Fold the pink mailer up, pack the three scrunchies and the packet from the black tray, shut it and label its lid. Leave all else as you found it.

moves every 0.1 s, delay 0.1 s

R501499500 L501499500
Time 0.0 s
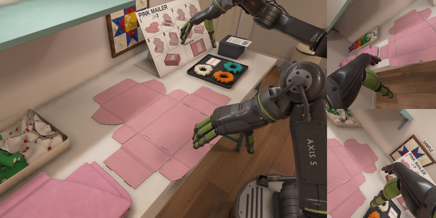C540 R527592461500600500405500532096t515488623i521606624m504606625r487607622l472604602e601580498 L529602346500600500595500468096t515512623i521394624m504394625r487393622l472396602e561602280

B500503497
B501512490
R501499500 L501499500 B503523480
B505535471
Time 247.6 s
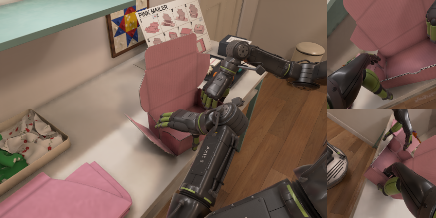C540 R543640421503600504427505432004t515538623i520558625m504557624r488556621l472557609e627615438 L506633382480597517574526438096t515515621i521392622m504391624r487390620l472393600e501615293

R500504499503500497500t502524489
R500504499504500496500i499486495m500494498r500498499l500499500
R500504499504500495500t502524489
R500504499504500495500
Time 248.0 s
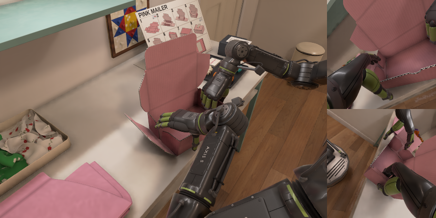C540 R543640421506600506427508432004t515539623i521558625m504557624r488556621l472557609e625614439 L506633382480597517574526438096t515515621i521392622m504391624r487390620l472393600e501615293

R500504499504500496500
R501504499504500496500
R501505499504500496500
R501505499504500495500
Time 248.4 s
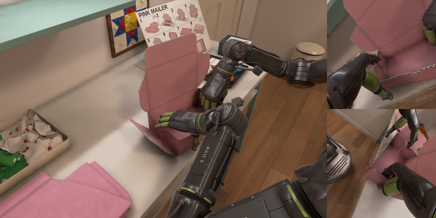C540 R543640421512599512428517433004t515538623i521558625m504557624r488555621l472556609e622613439 L506633382480597517574526438096t515515621i521392622m504391624r487390620l472393600e501615293

R501505499503500495500
R501505499502500497500
Rt502526488r500500501
hold
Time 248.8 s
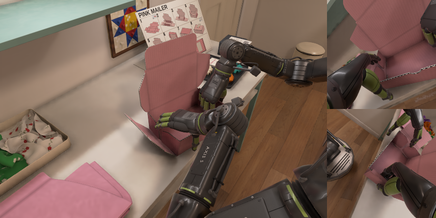C540 R543640421517597516429523433004t515538624i521557625m504556623r488555620l472556609e619612439 L506633382480597517574526438096t515515621i521392622m504391624r487390620l472393600e501615293

hold
R502504500t501521491i499490496m500497499r500498499 L500498500t500504498i500496498m500497498r500497498l500497498
R502503500t501518493i499492497m500498499 L500497500499500500500t500507496i500493496m500493495r500493495l500493495
Rt500516494i499493498m500499500 L501497500t501509495i500491495m500491494r500493495l500493495
R501502500t500515495i500494498r500500501 L500497500499500499500t500505498i500495497m500494497r500494496l500495496
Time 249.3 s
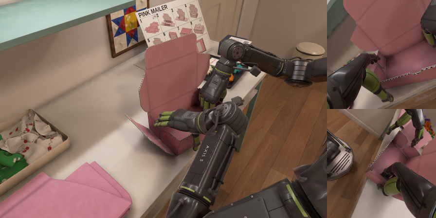C540 R543640421517597516429523433005t515537624i521557624m504556623r488555621l472556609e619612439 L506632382480597516574525438096t515520619i521387619m504386620r487385617l472388597e501615293

Rt500513495 L499497501t499506496i500494496m500494496r500494496l500495496
Ri500495499 L498499504t499505497i500494496m500494496r500494495l499494494
Rt500512496m500499500r500498499 L496500507t499505496l499496496
L494501510t501504497i500497497m500497497r500496497l499496496
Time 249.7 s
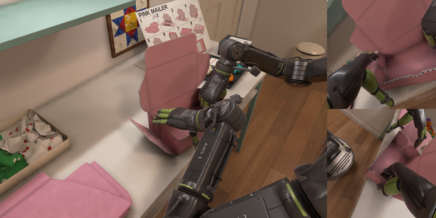C540 R543640421517597516429524433005t515537624i521558625m504557624r488555622l472556609e619612439 L505632383481597515575524438096t514527615i521378614m504378615r487378611l472383593e501614294

Rt499512496 L494501511
Rr500499500 L495501509
L497500505
hold
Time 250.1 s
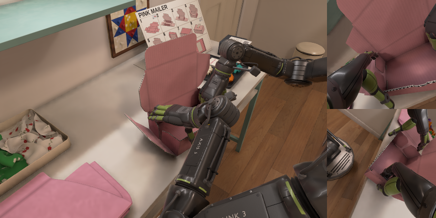C540 R543640421517597517429524433006t515537624i521558625m504557624r487554622l472556609e619612439 L503633387481597515575524438096t515531612i521377612m504376613r487375609l471381590e501614297

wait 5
Ri500496498 L501499500
hold
hold
L500501500
L500502500
L500504500
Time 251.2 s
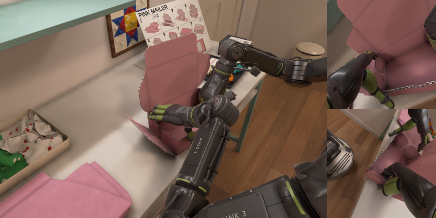C540 R543640421517597517429524433006t515537624i521558625m504557624r487554622l472556609e619612439 L503633388481597515574524438096t515531612i521377612m504376613r487375609l471381590e501614297

L501505500
L501504499
L501503499
L501503499
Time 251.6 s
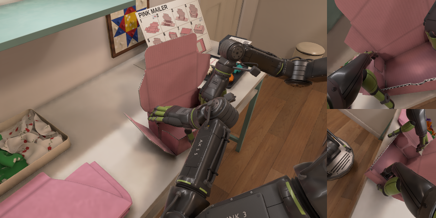C540 R543640421517597517429524433006t515537624i521558625m504557624r487554622l472556609e619612439 L503634388481597515575524438096t515531612i521377612m504375613r487375609l471381590e501615297

L502504498m501501501
L503504498m501502502
L503504497
L503504497
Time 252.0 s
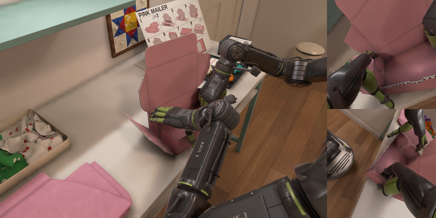C540 R543640421517597517429524434006t515537624i521558625m504557624r487554622l472556609e619612439 L503635387481597516574525438096t515531612i521377612m504373612r487375609l471381590e502615296

L503503498m500505503
Lm500506503
Lm500507504
Lm500507504
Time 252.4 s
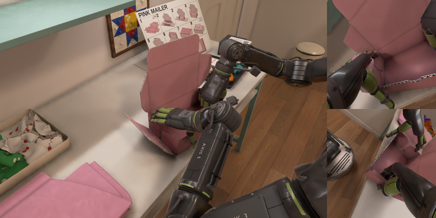C540 R543640421517597517429524434006t515537624i521558625m504557624r487554622l472556609e619612439 L504635387480597516574526438096t515531612i521377612m504372612r487375609l471381590e502616296

Lm500508504
hold
hold
Lm501507503
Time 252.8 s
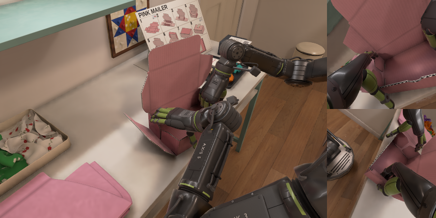C540 R543640421517597517429524434006t515537624i521558625m504557624r487554622l472556609e619612439 L504635387480597516574526438096t515531612i521377612m504375613r487375609l471381590e502616296

hold
L501501498
L501498498
L502494497m500505502
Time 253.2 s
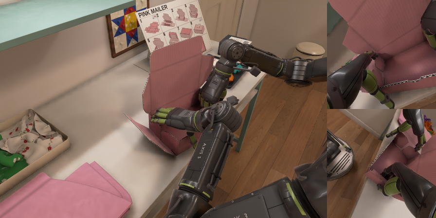C540 R543640421517597517429524434006t515537624i521558625m504557624r487554622l472556609e619612439 L504635387480597516574526438096t515531612i521377612m505377614r487375609l471381590e502616296

L504491495m499504502e495495500
L507491490m499499500
L512494482m500495498
L517496476
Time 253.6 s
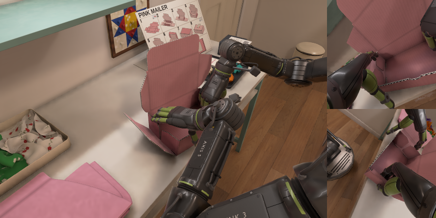C540 R543640421517597517429524433006t515537624i521558625m504557624r487554622l472556609e619612439 L506632384481597515574524438096t515531612i521377612m504381616r487375609l471381590e501614295

L520497473m500497498
L517499476
L512500484
L508502491
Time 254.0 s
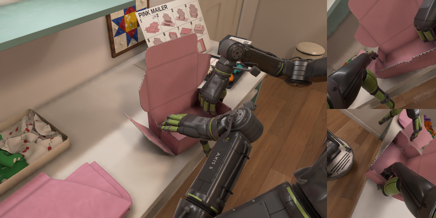C540 R543640421517597517429524434006t515537624i521558625m504557624r487554622l472556609e619612439 L513631374481597516575524438096t515531612i521377612m504376614r487375609l471381590e502616289

L505504494
L502504496
L501504499
L501504500
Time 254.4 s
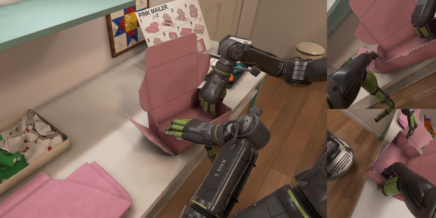C540 R543640421517597517429524433006t515537624i521558625m504557624r487554622l472556609e619612439 L515633371481597515575524438096t515531612i521377612m504376613r487375609l471381590e504617287

L501503500
L500503500
L500503501
L499502501
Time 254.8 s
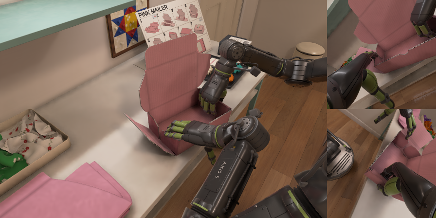C540 R543640421517597517429524434006t515537624i521558625m504557624r487555622l472556609e619612439 L515634371481597515575524438096t515531612i521377612m504375613r487375609l471381590e504617286

L499502502
Ri499496499 L499502502e497497501
L499502503m499501502
L499502503m499502502
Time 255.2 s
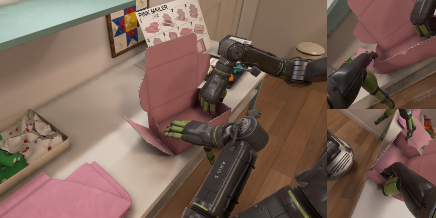C540 R543640421517597517429524434006t515537624i521558625m504557624r487555622l472556609e619612439 L515635372481597516574525438096t515531612i521377612m504375612r487375609l471381590e504617286

L500502503
L500502502
hold
Lm500503502
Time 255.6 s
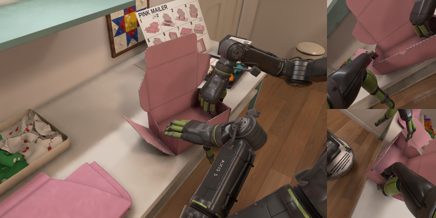C540 R543640421517597517429524433006t515537624i520558625m504557624r487555622l472556609e619612439 L515635373481597516574525438096t515531612i521377612m504374613r487375609l471381590e504617287

hold
Lm500504502
R501501500499500501500t498511496i500497499
R502501500497500502500
R502500500496500503500t499505499i500498500m500499500
R501500500496500504500t501500500i500499500m500499500r500499500
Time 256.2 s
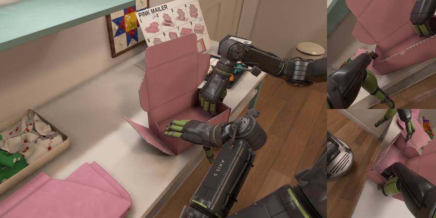C540 R543640421515598515429521433006t514537624i520559625m504557624r487555622l472556609e620612439 L515635373480597516574525438096t515531612i521377612m504375613r487375609l471381590e504617287

R501499500496500505500t501497500i500502500m500502500r500502500l500503500 Lm500504502
R502499500496500505500t500496500i500505500m500505500r500504500l500505500
R501498501496500503500r500505500
Rt500497500i500502500r500506500l500506500 Lm500504502
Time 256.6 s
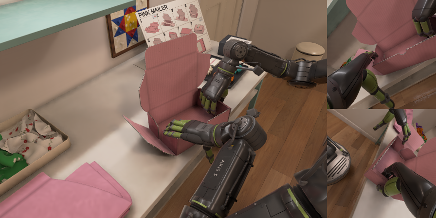C540 R543640421509599509428512432011t515534624i520561625m504559624r487557622l472558609e624614439 L515635373480597516574525438096t515531612i521377612m504375613r487375609l471381590e504617287

R500499499t500498500m500502500r500506500l500506500 Lm500505502
Rt500498500
Ri501500500
hold
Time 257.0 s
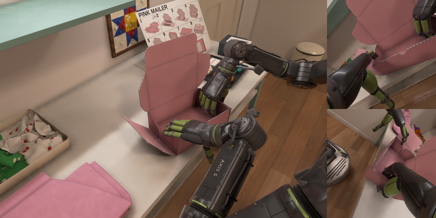C540 R543640421508599507428511432017t515531624i520563625m504563625r487564622l472565609e624614439 L515635373480597516574525438096t515531612i521377612m504375613r487375609l471381590e504617287

R501498500500501501500t500495500i500505500m500505500r500505500l500505500
R500494501498501503500i500505500
R500489502496502505500t501494500i500506500m500506500r500506500l500506500
R501482504493503508500t501494500i500505500m500505500r500505500l500505500
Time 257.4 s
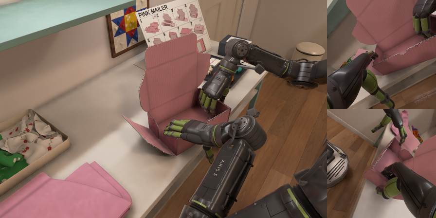C540 R543638421505600505427507432026t514526624i521567625m504568625r487569622l472570609e625614439 L515635373480597516574525438096t515531612i521377612m504375613r487375609l471381590e504617287

R502476507491504510500i500504500
R504474511490505511500
R506476512490505512500
R509484513492504510500
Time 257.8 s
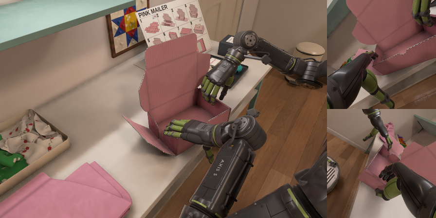C540 R543630424492599494423490437035t515522624i521572625m504572625r487573622l472574609e631614440 L515635373480597516574525438096t515531612i521377612m504375613r487375609l471381590e504617287

R510491511494502507500
R506497506497501503500
R502501501
R500504499500500500500
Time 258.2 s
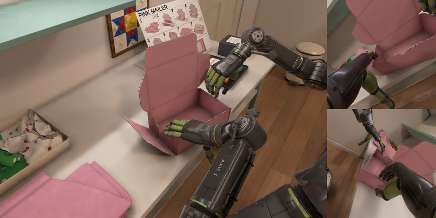C540 R546625428481597485423476441036t515521624i521572625m504572625r487573622l472574609e638615439 L515635373480597516574525438096t515531612i521377612m504375613r487375609l471381590e504617287

R500506499 Lm501505502
R500507499
R500507499m500501501
Lm500505502
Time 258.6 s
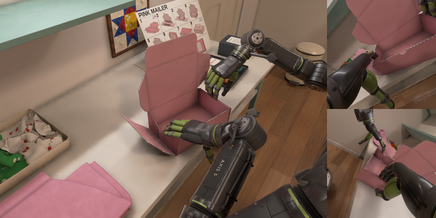C540 R546627428480597485423475441035t515521624i521572625m504572624r487573622l472574609e639615438 L515635373480597516574525438096t515531612i521377612m505376613r487375609l471381590e504617287

hold
Rm501501502
Rm501501503
Rm501502503 L500500500t500498502i500500501m499503502r500503502l500501501
Rm500502503 L498496500500501500500t500495503i500501501m499502501
L496491501501502501500t500489505i500505502m500504501r500505504l500503503
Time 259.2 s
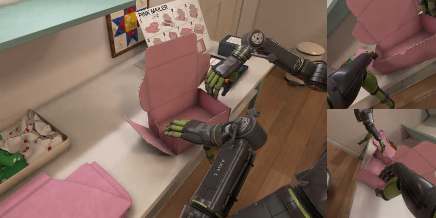C540 R546627428479597485423474442036t515521624i521572625m504572624r487573622l472574609e639616438 L515635373480597516574525438096t515530613i521376612m504376614r487376610l471382591e504617288

L492484502503502503500t500482508i500509504m500505502r500504503
Rm500502503 L489480503504502504500t500482507i500509504m500505502
L486479505504502505500t500508496i500499501m500501503r500504503l500505504
Rm500503503 L483478508504501505500t500507498i500504505m500508507r500510507l501510508
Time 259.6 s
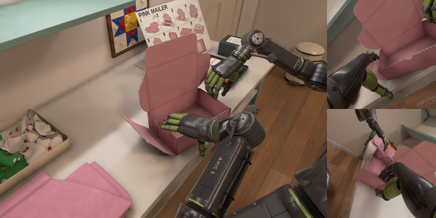C540 R546627428479597485423474442036t515521624i521572625m504572625r487573622l472574609e639616438 L511628374476595521571531437096t515511621i521386617m504382616r487381614l471384594e502614287

L480476512504501504500t500502501i500505505m500509507r500512507l501511508
L476474515504501504500t500494504i500511507m500512507r500513505
L473474518504501504500t500492504i500513505m500512503r500511502l500505503e488485508
L472475519504501504500t500490504i500514504m500511502r500509501l500508504
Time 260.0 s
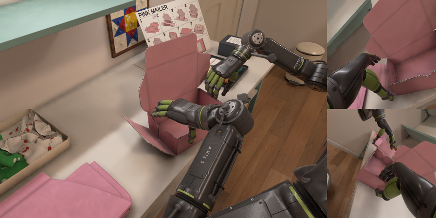C540 R546627428479597485423474442036t515521624i521572625m504572625r487573622l472574609e639616438 L501618380471592526568540438096t515516621i521391623m504392624r487395621l472396602e498610288

Rm499504502 L475481515504501504500t500490503i500510502m500506501r500505500l500507504
L480489511504501504500t500490501i500506500m500506500r500505500
L483495507502502502500t500495500m500505500
L486499504501503501500t500496500i500502500l500501501
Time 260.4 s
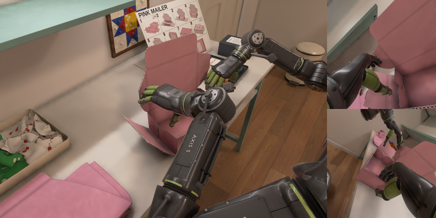C540 R546627428479597485423474442036t515521624i521572625m504572625r487573622l472574609e639616438 L492611386466589531565546439087t515505625i521404626m504401625r487403622l472403606e494605290

Rm500504503 L487501502501503500500t500494501i500504500m500502500
L487501501500503500500t500498500i500501500
L488500501500505500500i500499500
Rm500505503 L488500502500506500500
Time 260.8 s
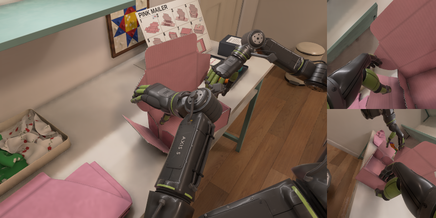C540 R546627428479597485423474442036t515521624i521572625m504572625r487573622l472574609e639616438 L486611388468589533561546436078t515499625i521407625m504406625r487405622l472406607e493603286

L488501502500507500500
L487501502501508500500e496488486
L487500503501508500500
Rm499505503 L488500503500508500500
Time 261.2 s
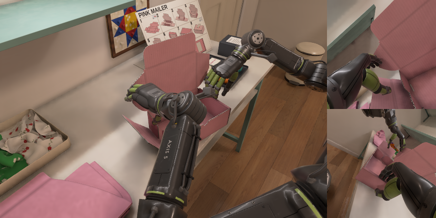C540 R546627428479597485423474442036t515521624i521572625m504572625r487573622l472574609e639616438 L481612389471588537554547430080t515500624i521406625m504406625r487405622l472406607e492599281

L490499504500507500500
L493499504500505500500
L496500502
Lm500499500
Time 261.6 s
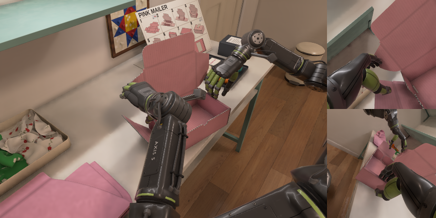C540 R546627428479597485423474442036t515521624i521572625m504572625r487573622l472574609e639616438 L477612391475588539547547425080t515501624i521406625m504406625r487405622l472406607e491596279

Rm500506502 L500500500
hold
Lm499499500
Rm500506503
hold
L500500501m500498501
hold
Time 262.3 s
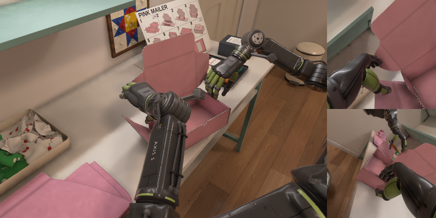C540 R546627428479597485423474442037t515521624i521573625m504572625r487573622l472574609e639616438 L477612391475588539547547425080t515500624i521406625m503406625r487405622l472406607e491596279

Ri500498500
L500500500
Lm501500499
Ri500498500 L499500501
L497500503
Rm499506504 L497500505
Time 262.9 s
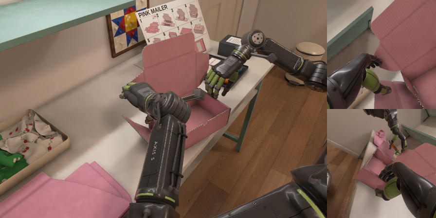C540 R546627428479597485423474442036t515521624i521573625m504572625r487573622l472574609e639616438 L477612391475588539547547425080t515500624i521406625m504405625r487405622l472406607e491596279

L497500504
L498499501499503499500
Ri500498500 L500497498496507498500m500501500
L503493492493511497500i501500500r500501500l500499500
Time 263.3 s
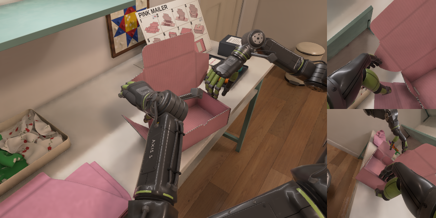C540 R546627428479597485423474442036t515521624i521572626m504572626r487573622l472574609e639616438 L476612393475589539546547425080t515500624i521406626m504405625r487405622l472406607e491596280

L506489484492513496500
L506488479491515496500t500499500i500501500m500501500r500501500
L504490479492516496500
Rm500507502 L500493481494516497500
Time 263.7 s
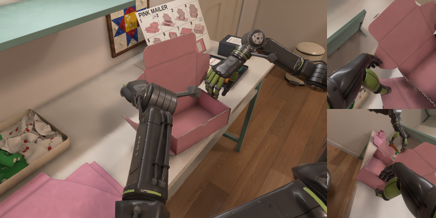C540 R546627428479596485423474442035t515521624i521571626m504572626r487573622l472574609e639616438 L478609388485593533535537414079t515500624i521406626m504406625r487405622l472405607e489586275

Ri500500499 L496497483496517498500
L494500484498518499500r500501500
L494500484500518500500
L494500483500517500500
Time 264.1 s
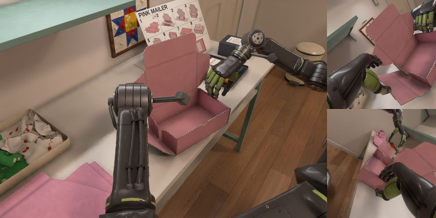C540 R546627428479597485423474442036t515521624i521572625m504572625r487573622l472574609e639616438 L478607379496596528513528405078t515500624i521407625m504407625r487406622l472405607e489581268

L493500483499518500500
Ri500500501 L492500483499518500500t500499500i500501500l500501500
Ri500501501 L492501484500518500500
L493502485500516500500
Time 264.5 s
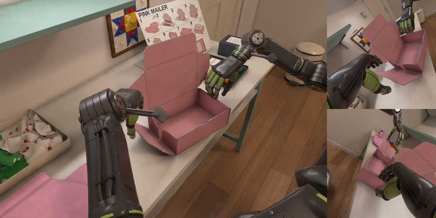C540 R546627428479597485423474442036t515521624i521572625m504573625r487573622l472574609e639616438 L475607372503596528487528405078t515499624i521407625m504407625r487406622l472405607e490580266

L494501488499513500500
L496500493499509500500
hold
L500500500
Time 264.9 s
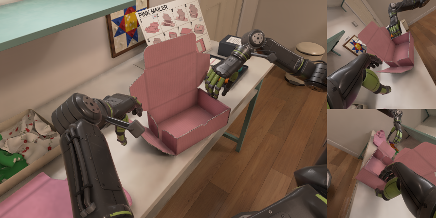C540 R546627428479597485423474442036t515521624i521572625m504573625r487573622l472574609e639616438 L472608366509596526466528410077t515499624i521407625m504407625r487406622l472406607e490582267

hold
Ri500502500
L498501497501502499500
L495504493504505498500e501501498
Rm499505503 L491509489507508496500
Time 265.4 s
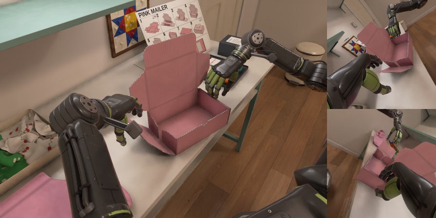C540 R546627428479597485423474442036t515521624i521572625m504573625r487573622l472574609e639616438 L472608366510596526465528410077t515499624i521407625m504407625r487406622l472406607e490582268

L489514486509511495500
L490517487510513494500
L492517490511513494500
L495520495510511494500
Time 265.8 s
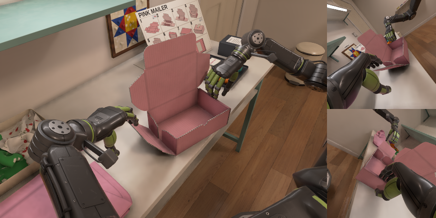C540 R546627428479597485423474442036t515521624i521573625m504572625r487573622l472574609e639616438 L469612361520592534456540420077t515499624i521407625m504407625r487406622l472406607e490586269

Ri500499500 L498523500509508494500
L501525504508505495500
L503525506507503495500
Rm500506502 L505519507505502496500
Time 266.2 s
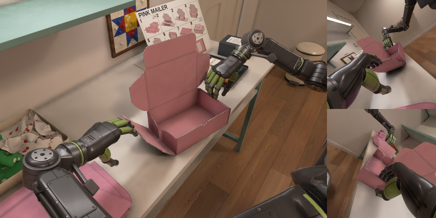C540 R546627428479597485423474442036t515521624i521573625m504572625r487573622l472574609e639616438 L468623360534582545449557435077t515499624i521407625m504407625r487407622l472406607e491594276

L508510508503501497500
Rm500507503 L510501508502501498500t500501500l500499500
L511496508502502498500e500500501
L510493508502502499500i500499500m500499500r500499500
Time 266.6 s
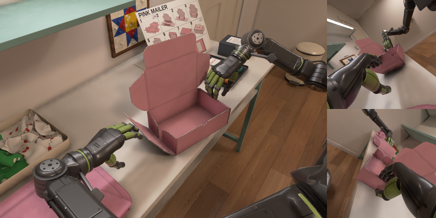C540 R546627428479597485423474442036t515521624i521573625m504572625r487573622l472574609e639616438 L471628363540578549451563440077t515499624i521407625m504407625r487407622l472405607e492598279

Ri500499500 L508492508502502499500t500501500
L508492508503502498500t500501500i500498500l500499500
L509492508503503497500i500499500r500499500
L510494508502503498500t500501500i500499500m500498500r500499500
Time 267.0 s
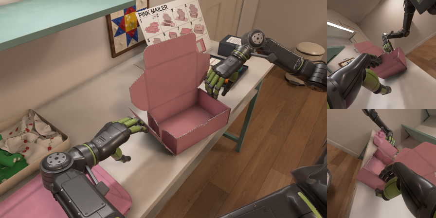C540 R546627428479597485423474442036t515521624i521573625m504572625r487573622l472574609e639616438 L475625367543575551451566444079t515500624i521406625m504406625r487406622l472405607e492598280

L510495509502502498500t500501500i500499500r500499500
Ri500498500 L510496509502502498500t500502500i500498500r500498500l500498499
L510496509502503498500
L510496509502503498500i500498500m500499500l500497499
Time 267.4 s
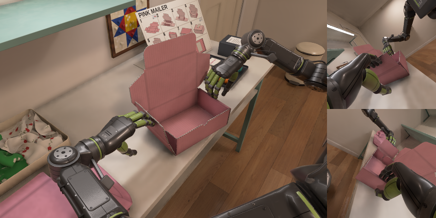C540 R546627428479597485423474442036t515521624i521573626m504572625r487573622l472574609e639616438 L479623370547572551451569447081t515501624i521405626m504405625r487405622l472405607e492600283

L510497510502503498500t500501500
L510498509502503498500i500498500m500498500r500499500
Ri500498499 L510499509502503499500
L510499509501503499500
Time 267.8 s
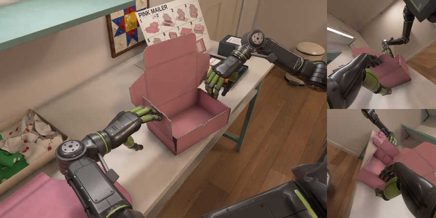C540 R546627428479597485423474442036t515521624i521573626m504572625r487573622l472574609e639616438 L483621374552569551451573452085t515503624i521403626m504404625r487403622l472403606e493602286

L511499510501503499500
Rm499507504 L511500511501504499500e500500510
L511501510501504499500
L510501510501503499500i500500499
